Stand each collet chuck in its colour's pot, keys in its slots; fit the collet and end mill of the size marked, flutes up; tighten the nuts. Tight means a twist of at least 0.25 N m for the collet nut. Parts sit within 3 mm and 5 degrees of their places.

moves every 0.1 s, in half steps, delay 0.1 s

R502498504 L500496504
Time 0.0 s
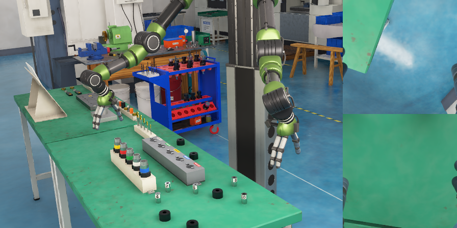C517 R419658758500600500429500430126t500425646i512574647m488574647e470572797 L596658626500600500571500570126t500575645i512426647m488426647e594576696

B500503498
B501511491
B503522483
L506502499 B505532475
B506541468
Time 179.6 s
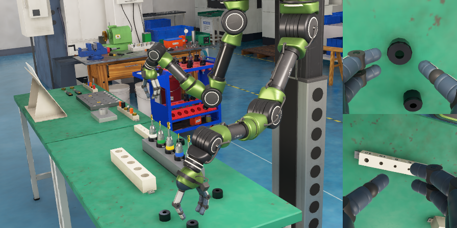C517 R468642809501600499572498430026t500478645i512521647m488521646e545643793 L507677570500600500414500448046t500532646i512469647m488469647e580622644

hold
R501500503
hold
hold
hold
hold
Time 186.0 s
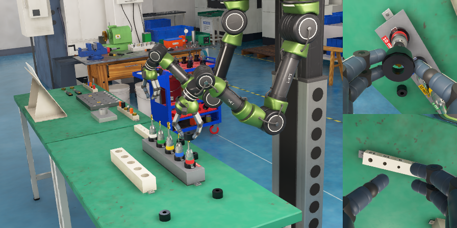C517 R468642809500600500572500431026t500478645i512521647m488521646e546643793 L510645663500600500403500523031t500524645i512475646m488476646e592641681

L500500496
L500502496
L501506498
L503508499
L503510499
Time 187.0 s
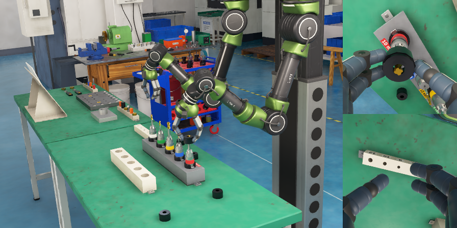C517 R468642809500600500572500431026t500478645i512521647m488521646e546643793 L510649662500600500403500523031t500524645i512476646m488477646e594642682

L502538501
L503538502
L503536499
L503528499
L503520499
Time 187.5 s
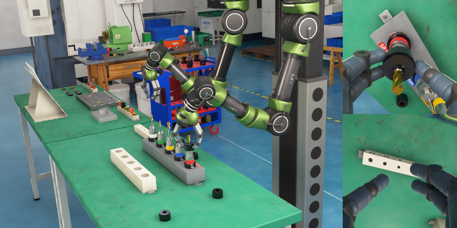C517 R468642809500600500572500431026t500478645i512521647m488521646e546643793 L510657663500600500403500523031t500524645i512476646m488477646e598644683

hold
L501504498
hold
L503500499
L504500500
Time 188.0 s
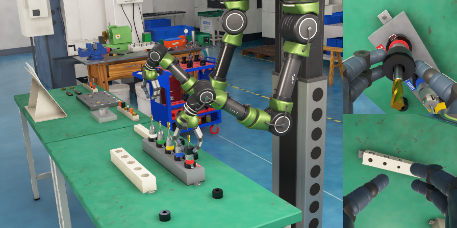C517 R468642809500600500572500431026t500478645i512521647m488521646e546643793 L509659662500600500403500523031t500524645i512476646m488477646e599644684

hold
L503500502
hold
L502500501
hold
L503502499
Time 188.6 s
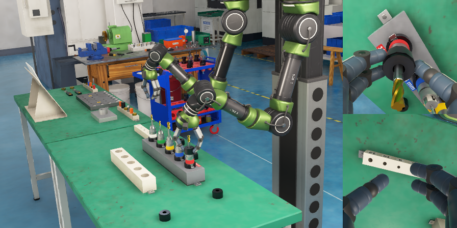C517 R468642809500600500572500431026t500478645i512521647m488521646e546643793 L510659663500600500403500523031t500524646i512476646m488477646e599644684

L503502499
L503502499
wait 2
Lt500489497i500508498
Lt500492498i500506499m500506499
Lt500497500i500502500m500502500
Lt500501500i500499500m500499500
Lt500502500i500498500m500498500
L503498499t500503500i500497500m500497500
L503476499t500504500i500496500m500496500
L503450499t500507500i500494500m500494500
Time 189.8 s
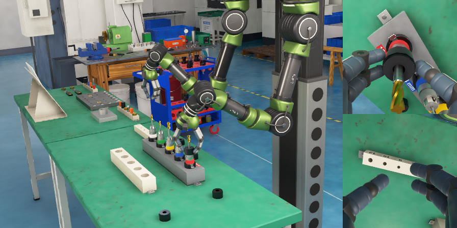C517 R468642809500600500572500431026t500478645i512521647m488521646e546643793 L510659663500600500403500523037t500527646i512473646m488474647e599644684

L503424499t500505500i500496500
L504410498
L509414489500494500500i500499500
L517432473500488500500m500499500
L536484442500476500500
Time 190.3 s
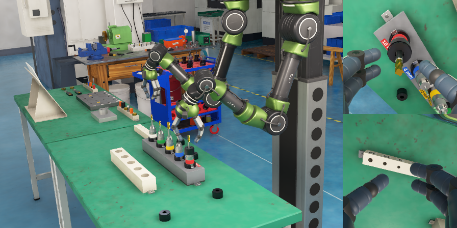C517 R468642809500600500572500431026t500478645i512521647m488521646e546643793 L510645662500600500402500522047t500533646i512469647m488469647e592641681

L552536413501468498500
L565576392500462500500
L571596384500460500500
L573604380498458499500
L572604382498458499500
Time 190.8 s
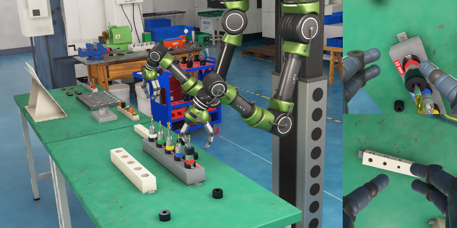C517 R468642809500600500572500431026t500478645i512521647m488521646e546643793 L520654644500600501400500499048t500533646i512468646m488468647e603644680

L568598392498460499500
L558592407498464499500
L541580434497474501500
L527566460497482501500
L513542482
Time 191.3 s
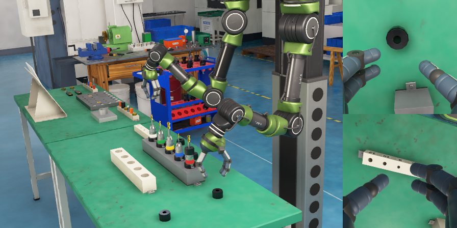C517 R468642809500600500572500431026t500478645i512521647m488521646e546643793 L531673625500600501403500475048t500533646i512468646m488468647e611646682

L507522493
hold
hold
L502500501
hold
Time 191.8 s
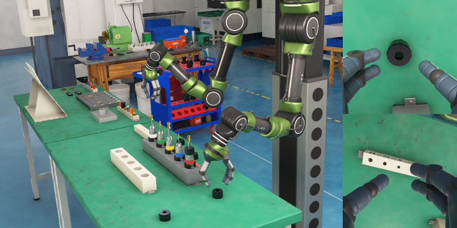C517 R468642809500600500572500431026t500478645i512521647m488521646e546643793 L533677623500600500404500472048t500533646i512468647m488468647e612646683

hold
hold
hold
L501498503
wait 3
L500514500t500498500i500501500m500501500
L500528500500498500500t500499500
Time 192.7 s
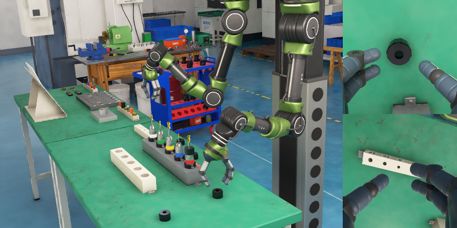C517 R468642809500600500572500431026t500478645i512521647m488521646e546643793 L532677623500600500404500472047t500533646i512468646m488468647e612646683

L502542501
L503546499
L503544499
L503536499
L502522501
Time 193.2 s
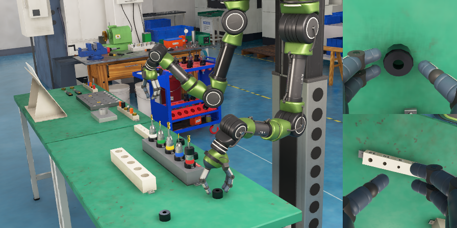C517 R468642809500600500572500431026t500478645i512521647m488521646e546643793 L532686623500600500404500472046t500532646i512469647m488469647e613646684

L503512502
L502504501
hold
hold
Lt500495500i500504500m500504500
Lt500494500i500505500m500505500
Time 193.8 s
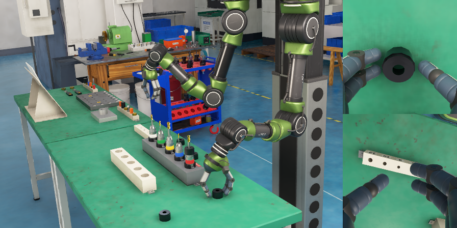C517 R468642809500600500572500431026t500478645i512521647m488521646e546643793 L532687623500600500404500472046t500532646i512469647m488469647e613646684

Lt500494500i500505500m500505500
Lt500494500i500505500m500505500
Lt500494500i500505500m500505500
Lt500499499i500501500m500500499
Lt500495498i500503499m500503499
L502496501t500491497i500506498m500506498
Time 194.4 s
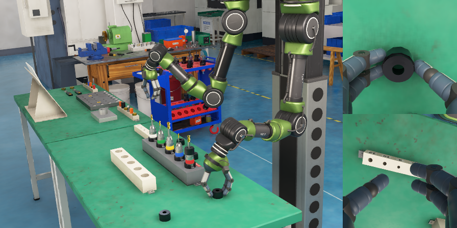C517 R468642809500600500572500431026t500478645i512521647m488521646e546643793 L532687623500600500404500472035t500526646i512475647m488473647e613646684

L502476501500504500500t500488496i500508498m500509498
L502448501500508500500i500508498m500509498
L502414501500514500500
L499386506500518500500t500490497i500509498m500510498
L487370528500524500500
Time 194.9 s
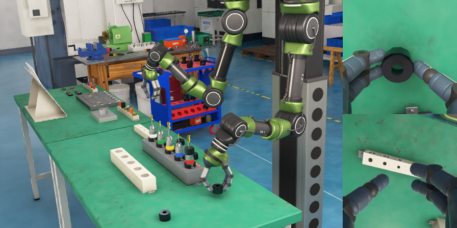C517 R468642809500600500572500431026t500478645i512521647m488521646e546643793 L532679624500600500403500476032t500523645i512475646m488474646e611646682

L472364556500528500500
L459372585500530500500
L447382604501532498500
L441392617503532499500
L439400624503532499500
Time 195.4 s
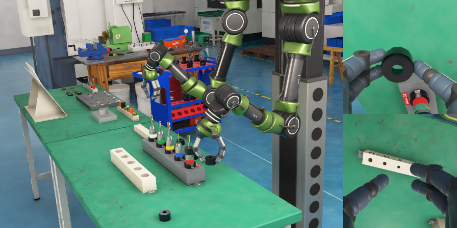C517 R468642809500600500572500431026t500478645i512521647m488521646e546643793 L525654637500600499400500495032t500523645i512475647m488474647e602644679

L435406629502532501500
L434412631502532501500
L433414633502530501500
L432418635501530498500
L431420636501532498500
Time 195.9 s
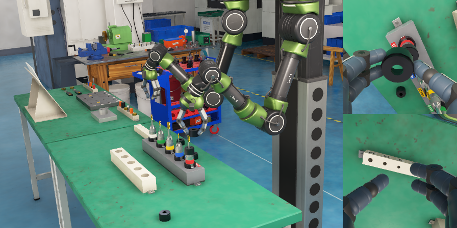C517 R468642809500600500572500431026t500478645i512521647m488521646e546643793 L512636662500600499401500517032t500523645i512475647m488474647e586639680

L430424638502532501500
L429430640502532501500
L431442641502532501500
L435474634502530501500
L442510619502530501500
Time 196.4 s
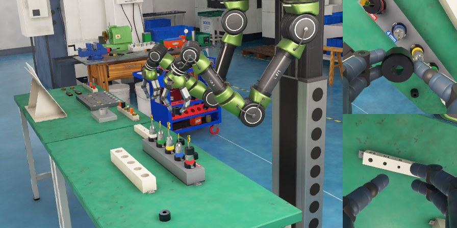C517 R468642809500600500572500431026t500478645i512521647m488521646e546643793 L497623690500600499408500538032t500523645i512475647m488474647e569631689

L460554583502528501500
L480584544502526501500
L495592516502520501500
L502582501
L503564499501506503500
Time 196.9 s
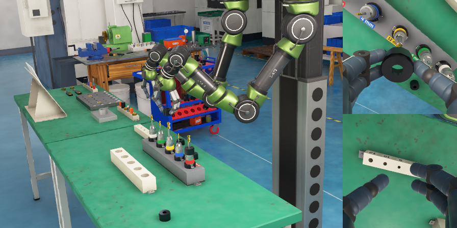C517 R468642809500600500572500431026t500478645i512521647m488521646e546643793 L490634703500600500416501554032t500523645i512475647m488474647e573633693

L503550499
L503532499
L503516499
hold
hold
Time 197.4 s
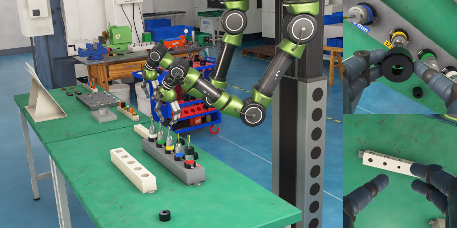C517 R468642809500600500572500431026t500478645i512521647m488521646e546643793 L490643703500600500417500555032t500523645i512475647m488474647e577635693

hold
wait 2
Lt500491498i500509497m500510497
L506498499
hold
hold
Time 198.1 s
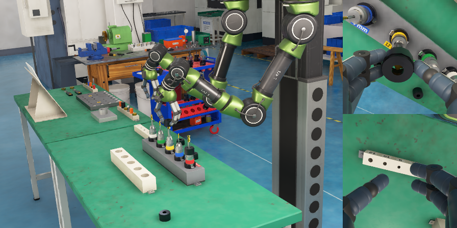C517 R468642809500600500572500431026t500478645i512521647m488521646e546643793 L490643703500600500417500555032t500524645i512476646m488475646e577635693

L504498498
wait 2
L501498498
L500500500
L500502500
L502506501
L503510499
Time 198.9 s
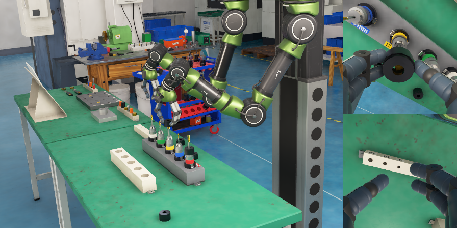C517 R468642809500600500572500431026t500478645i512521647m488521646e546643793 L490643703500600500417500555032t500524645i512476646m488475646e577635692

L503510499
hold
L503502499
hold
hold
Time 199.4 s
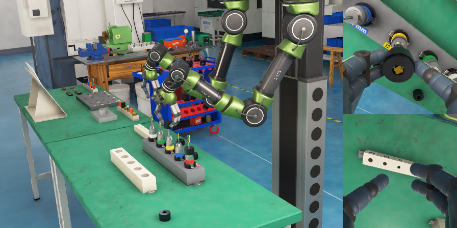C517 R468642809500600500572500431026t500478645i512521647m488521646e546643793 L490645703500600500417500555032t500524645i512476646m488475646e578636693

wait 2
L503500499
L503504499
L503510499
L503522499
L504532498
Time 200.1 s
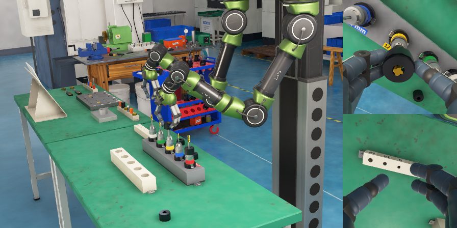C517 R468642809500600500572500431026t500478645i512521647m488521646e546643793 L490647703499600500417500555032t500524645i512476646m488475646e579636693

L504540498
L504542498
L503544499
L503542499
L503534499
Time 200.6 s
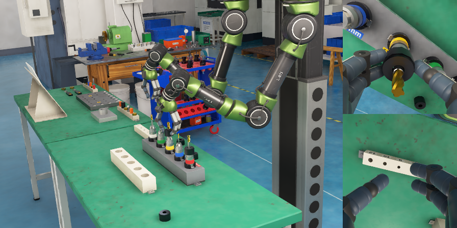C517 R468642809500600500572500431026t500478645i512521647m488521646e546643793 L490655703500600500417500555032t500524645i512476646m488475646e582638692

L503522499
L503510499
L501504498
hold
L504500498
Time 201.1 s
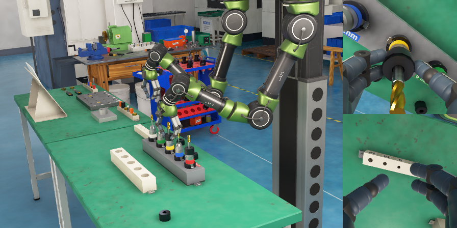C517 R468642809500600500572500431026t500478645i512521647m488521646e546643793 L490659703500600500417500555032t500524645i512476646m488475646e583639692

L506500499
L504500500
hold
L502502501
hold
L503500499
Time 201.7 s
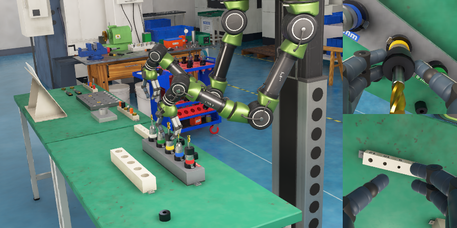C517 R468642809500600500572500431026t500478645i512521647m488521646e546643793 L490659703500600500417500555032t500524646i512476646m488475646e584639692

L504500498
L504502498
hold
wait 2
L503500499t500492498i500505499m500506499
Lt500497500i500502500m500502500
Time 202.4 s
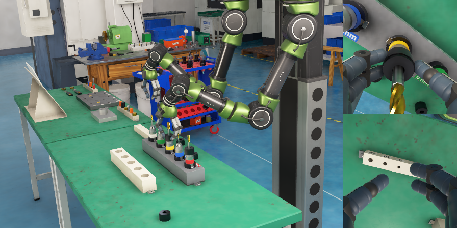C517 R468642809500600500572500431026t500478645i512521647m488521646e546643793 L490659703499600500417500555034t500525646i512475646m488474646e584639692

Lt500501500i500499500m500499500
L504496498t500502500i500498500m500498500
L503480499t500503500i500497500m500497500
L503456499t500504500i500496500m500496500
L503430499t500507499i500495500m500495500
L503414499t500505499i500495500
L503404499
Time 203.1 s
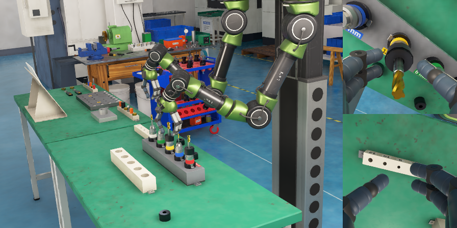C517 R468642809500600500572500431026t500478645i512521647m488521646e546643793 L490651703499600500417500555046t500532645i512470646m488469646e580637692

L506410501501502498500t500501500
L526456511501504498500
L552514523
L575570535500506500500
L586602540500508500500
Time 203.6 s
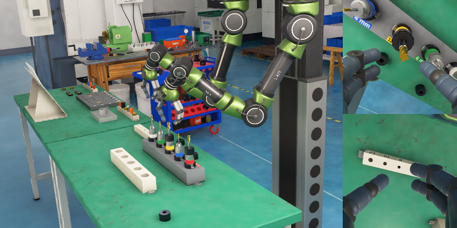C517 R468642809500600500572500431026t500478645i512521647m488521646e546643793 L496645706500600500418500557048t500533645i512468646m488468646e582638693

L590616545500508500500
L588620544500508500500
L580614538500508500500
L568602531
L548582521500506500500
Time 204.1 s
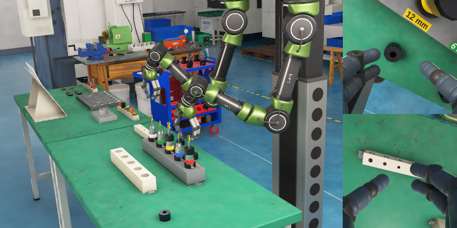C517 R468642809500600500572500431026t500478645i512521647m488521646e546643793 L512668714500600500421500561048t500533645i512468646m488468646e605646694

L530564512
L516540505
L506522501
hold
hold
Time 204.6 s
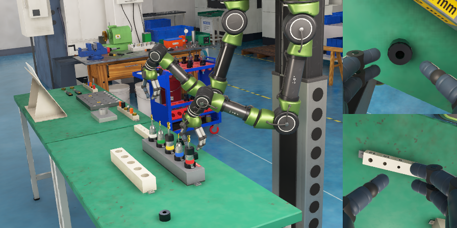C517 R468642809500600500572500431026t500478645i512521647m488521646e546643793 L515677716500600500422500563048t500533645i512468646m488468646e611646694

hold
hold
L503512499t500498500i500501500m500501500
L502528501t500494499i500504499m500504499
L502542501t500498500i500501500m500501500
L502548501t500501500
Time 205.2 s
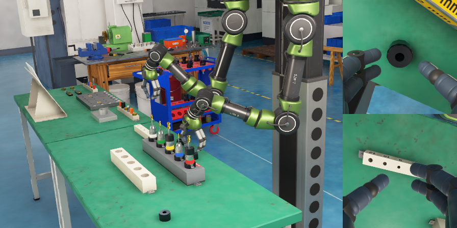C517 R468642809500600500572500431026t500478645i512521647m488521646e546643793 L515680716500600500422500563043t500530645i512470646m488470646e612647694

L503544499t500502501i500499501
L503536499
L503522499
hold
L503504499
